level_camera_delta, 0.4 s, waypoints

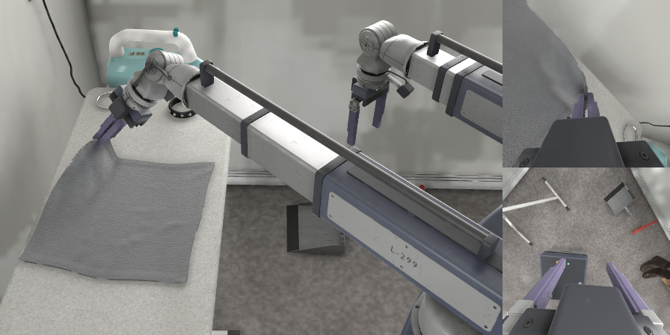R 250 865 1057, 0 100 0, 73 0 68, 80. L -327 807 967, -65 76 3, -57 -51 65, 4. Camera 1760, -1 68 73, 100 1 0

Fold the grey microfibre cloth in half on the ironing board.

R500500500 L545483496512483512496
